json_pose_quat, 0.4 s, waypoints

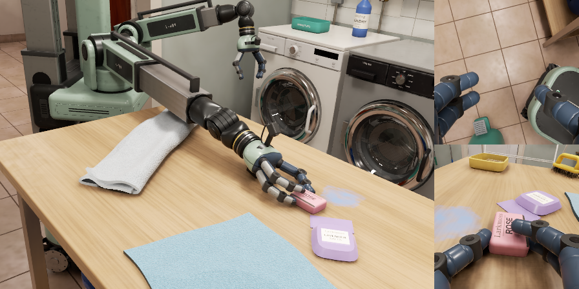R 635 -854 19, 68 -69 -25, -67 -72 18, 27, tips 0 -24 145, 12 13 143, -12 28 147. L 530 31 3, 16 -30 -94, -89 -46 0, 60, tips 0 39 145, 12 -38 147, -12 -37 147. Camera 508 -1603 452, -5 91 -42, 100 8 5
{"right": {"position": [0.635, -0.854, 0.019], "rotation": [0.287, 0.753, -0.237, 0.542], "gripper": 0.027, "thumb": [0.000, -0.024, 0.145], "index": [0.012, 0.013, 0.143], "middle": [-0.012, 0.028, 0.147]}, "left": {"position": [0.530, 0.031, 0.003], "rotation": [0.090, 0.842, -0.511, 0.150], "gripper": 0.060, "thumb": [0.000, 0.039, 0.145], "index": [0.012, -0.038, 0.147], "middle": [-0.012, -0.037, 0.147]}}

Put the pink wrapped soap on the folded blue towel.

{"right": {"position": [0.593, -0.828, 0.054], "rotation": [0.275, 0.767, -0.229, 0.533], "gripper": 0.012, "thumb": [0.000, -0.011, 0.141], "index": [0.012, 0.012, 0.143], "middle": [-0.012, 0.009, 0.141]}, "left": {"middle": [-0.012, -0.038, 0.147]}}
